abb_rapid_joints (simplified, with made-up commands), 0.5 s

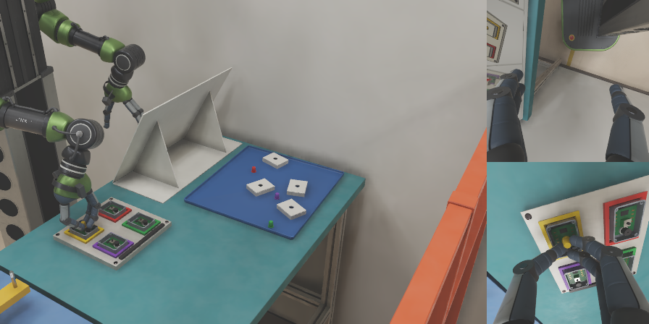R joints -10 -34 112 -28 -98 -53, 213 -239 906, 7 9 -99, 42 90 11, 2, tips 0 -11 145, 12 11 146, -12 6 145. L joints -4 -49 124 0 -108 -1, 99 220 945, 12 -1 -99, -99 9 -12, 126, tips 0 75 145, 12 -74 147, -12 -74 147. Torso joints 832. Base. Camera 872 -1138 1695, -23 83 -50, 96 27 1
T_ROB_R: MoveAbsJ [-10.1,-33.9,112.2,-28.1,-97.6,-53.1], v10, fine, tool0;
T_ROB_R: g_MoveTo 2.2;
T_ROB_R: Set_thumb [0.0,-11.0,144.8];
T_ROB_R: Set_index [11.5,11.0,146.1];
T_ROB_R: Set_middle [-11.5,5.6,145.1];
T_ROB_L: MoveAbsJ [-4.3,-49.1,124.2,-0.3,-108.0,-0.7], v10, fine, tool0;
T_ROB_L: g_MoveTo 126.1;
T_ROB_L: Set_thumb [0.0,75.2,145.4];
T_ROB_L: Set_index [11.5,-74.1,146.5];
T_ROB_L: Set_middle [-11.5,-74.1,146.5];
Set_torso [831.7];
Set_base [0.0,0.0,0.0];

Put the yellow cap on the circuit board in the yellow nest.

T_ROB_R: MoveAbsJ [-9.8,-34.0,112.5,-28.2,-97.5,-53.4], v10, fine, tool0;
T_ROB_R: g_MoveTo 7.4;
T_ROB_R: Set_thumb [0.0,-14.1,145.0];
T_ROB_R: Set_index [11.5,13.9,146.4];
T_ROB_R: Set_middle [-11.5,9.1,145.1];
Set_base [0.0,0.1,0.0];
